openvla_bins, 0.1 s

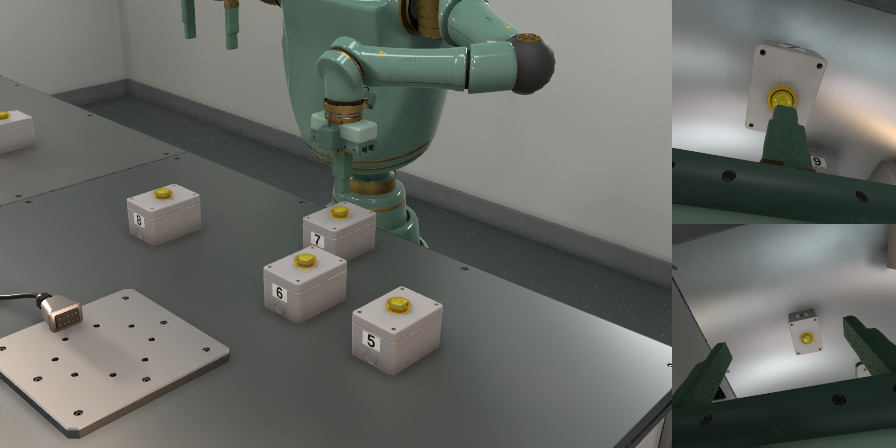R -229 -341 1512, -2 91 42, 72 30 -62, 110. L 11 -66 1424, -2 91 42, 72 30 -62, 0. Camera 663, 2 -91 -42

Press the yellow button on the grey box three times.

128 128 128 128 128 128 255 130 118 121 128 128 128 89
